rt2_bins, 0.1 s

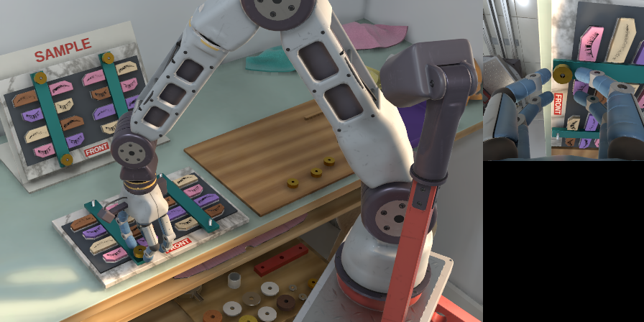R 713 139 47, -3 -7 -100, 94 -34 0, 31, tips 18 -23 146, 18 23 146, -18 23 146, -18 -23 147. Base. Camera 94 1056 1051, 34 -73 -59, -89 -46 5

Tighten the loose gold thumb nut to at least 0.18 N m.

0 131 128 128 128 128 171 193 128 128 128 128 128 128 128 128 128 128 128 128 128 128 128
